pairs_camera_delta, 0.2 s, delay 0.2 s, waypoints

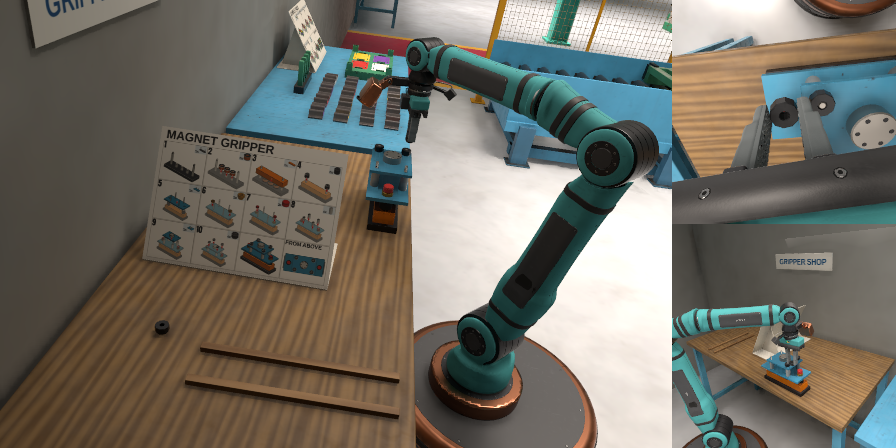R 211 -250 1520, -10 84 53, 0 53 -85, 26. Base. Camera 745, 11 -85 -52

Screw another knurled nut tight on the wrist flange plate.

position x=-8 y=+25 z=-82 rotation rx=+2.0 ry=-17.6 rz=-10.9 grip=-25 | base forward=+0 left=+1 turn_left=+0.0
